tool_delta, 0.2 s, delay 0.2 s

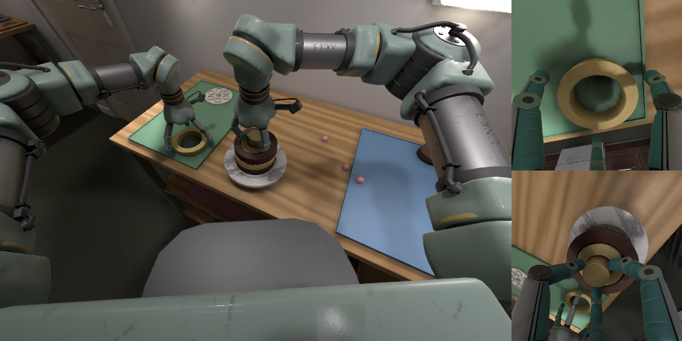R 0 362 376, 2 98 21, -53 19 -83, 40, tips 0 -29 146, 24 14 145, -24 13 146. L -235 468 479, 0 100 0, 98 0 -21, 142, tips 0 82 147, 71 -41 147, -71 -41 147. Base. Camera 509, 0 81 58, 100 0 0

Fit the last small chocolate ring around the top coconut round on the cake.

R523473460499501500559t500469501i527515501m473517501 L500500513500500500500t500499500i500500500m501500500 B500500500
